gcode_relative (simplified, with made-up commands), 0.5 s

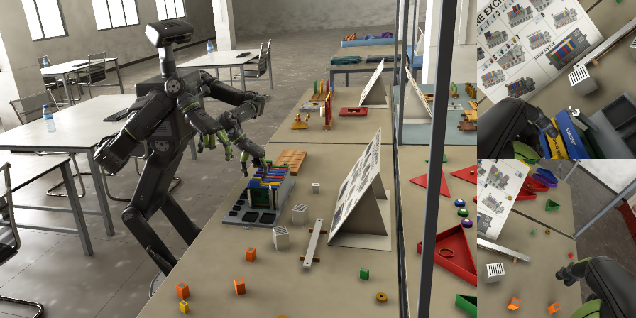R 380 -452 337, 0 0 -100, 94 -34 0, 96, tips 15 -12 123, 23 106 124, 6 106 125, -10 40 66, -22 39 60. L 414 -184 148, -3 0 -100, -100 0 3, 35, tips 15 -12 124, 15 -81 125, 6 -43 70, -10 -41 61, -22 -40 55. Base. Camera 855 -1504 756, -33 87 -36, 94 32 -10

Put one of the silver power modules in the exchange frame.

T1 G91 G1 X0.2 Y0.6 Z0.2
T2 G91 G1 X-6.0 Y102.1 Z34.9 A-0.3 B-0.3 C3.4 S34.8
T2 M100 (index) 0.0 0.2 1.1
T2 M100 (middle) 0.0 0.5 1.8
T2 M100 (ring) 0.2 -0.2 2.8
T2 M100 (little) -0.4 0.3 2.7
